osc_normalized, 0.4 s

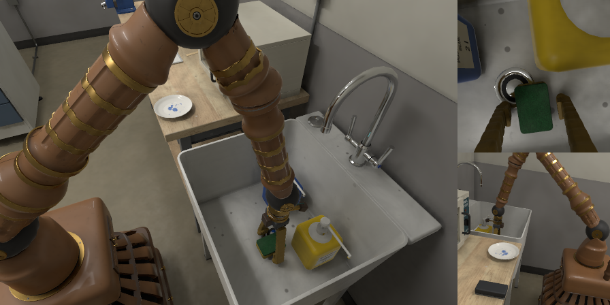R 714 -164 576, -1 0 -100, 0 -100 0, 95. Camera 411 -513 1531, 26 64 -72, 92 -39 -1

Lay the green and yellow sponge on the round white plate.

[0.002, 0.004, -0.004, 0.000, 0.000, 0.000, 0.21]
